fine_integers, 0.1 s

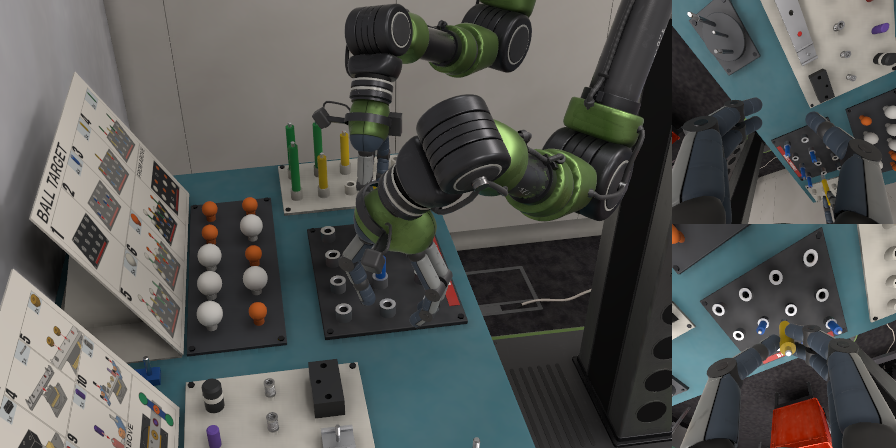R 468 179 146, 0 -1 -100, -35 -94 1, 5, tips 0 -11 144, 12 10 146, -12 12 146. L 489 502 207, 0 0 -100, 84 -54 0, 48, tips 0 33 146, 12 -32 147, -12 -32 147. Base. Camera 616 1215 843, -7 -81 -59, -99 12 -4
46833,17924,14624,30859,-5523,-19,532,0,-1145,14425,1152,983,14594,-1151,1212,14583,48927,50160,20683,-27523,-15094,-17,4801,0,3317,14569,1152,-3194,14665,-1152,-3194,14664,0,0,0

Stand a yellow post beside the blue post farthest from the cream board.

46596,24623,14534,30937,-5542,23,0,0,-449,14210,1151,446,14377,-1152,681,14403,48932,50161,20675,-27525,-15095,-6,4842,0,3344,14573,1151,-3230,14670,-1152,-3230,14670,8,-3,-1
